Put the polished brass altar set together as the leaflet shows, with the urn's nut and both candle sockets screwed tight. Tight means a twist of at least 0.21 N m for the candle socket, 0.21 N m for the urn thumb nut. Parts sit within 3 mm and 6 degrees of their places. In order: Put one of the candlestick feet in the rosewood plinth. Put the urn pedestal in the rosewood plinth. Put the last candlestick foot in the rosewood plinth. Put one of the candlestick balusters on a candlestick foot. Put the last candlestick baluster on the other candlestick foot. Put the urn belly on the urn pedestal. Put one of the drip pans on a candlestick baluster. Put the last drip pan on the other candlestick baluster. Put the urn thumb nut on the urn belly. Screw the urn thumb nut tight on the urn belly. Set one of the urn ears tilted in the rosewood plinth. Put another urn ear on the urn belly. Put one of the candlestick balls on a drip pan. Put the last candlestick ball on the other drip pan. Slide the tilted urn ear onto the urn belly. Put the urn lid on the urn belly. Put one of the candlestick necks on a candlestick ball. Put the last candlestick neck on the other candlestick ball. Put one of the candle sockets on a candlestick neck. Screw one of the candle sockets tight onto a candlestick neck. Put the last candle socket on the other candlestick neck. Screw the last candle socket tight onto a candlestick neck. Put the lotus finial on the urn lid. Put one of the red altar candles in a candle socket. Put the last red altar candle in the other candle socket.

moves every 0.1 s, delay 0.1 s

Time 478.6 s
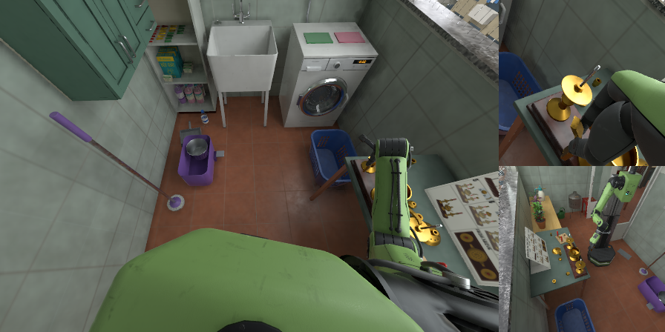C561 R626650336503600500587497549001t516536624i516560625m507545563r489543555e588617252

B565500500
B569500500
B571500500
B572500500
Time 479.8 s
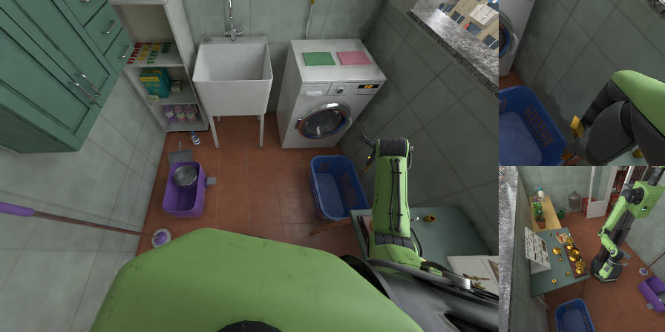C562 R626650336503600500587498549001t516536624i516560625m507545563r489543555e587617251

B518500500
B508500499
B502500493
B500500481
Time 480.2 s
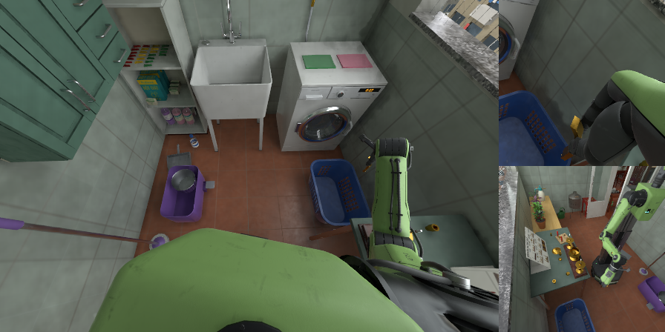C562 R626650336503600500587498549001t516536624i516560625m507545563r489543555e587617251

R500499498 B499500466
B499500452
R501500499 B500500440
R501500499 B500500432
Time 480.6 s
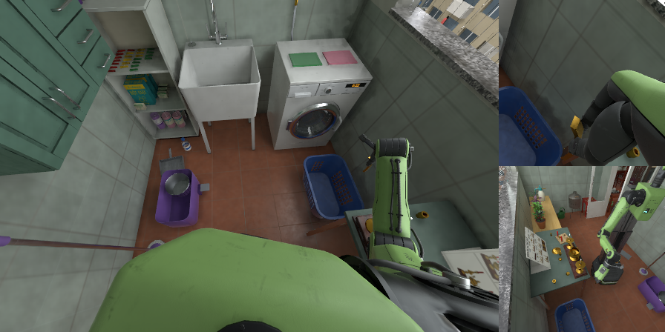C561 R626650336503600500587497549001t516536624i516560625m507545563r489543555e588617252

R501500499500500500500 B500500427
B500500424
B500500425
B500500429
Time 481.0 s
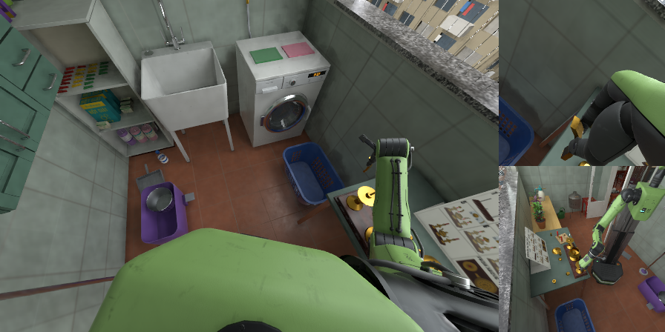C561 R627650336503600500587497549001t516536624i516560625m507545563r489543555e588617252

B500500436
R499499500 B500500446
B500500459
Rt504538479i509459474 B500500474
